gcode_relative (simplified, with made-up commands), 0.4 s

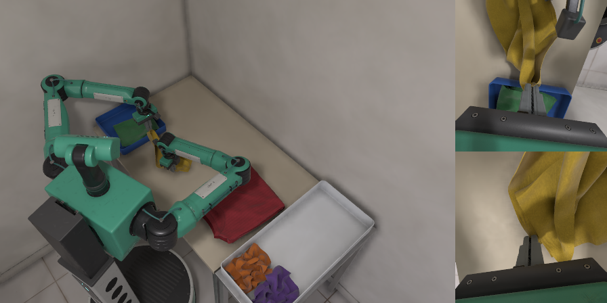R 461 46 33, 1 0 -100, 100 4 1, 2. L 529 228 162, 0 0 -100, -95 31 0, 2. Base. Camera -297 -754 1543, 52 33 -79, 53 -85 0

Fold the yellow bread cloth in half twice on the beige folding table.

T1 G91 G1 X-8.9 Y-7.6 Z26.2 A-0.1 B0.2 C-8.5 S4.6
T2 G91 G1 X-0.5 Y-0.1 Z0.3 A0.0 B0.0 C0.0 S0.0
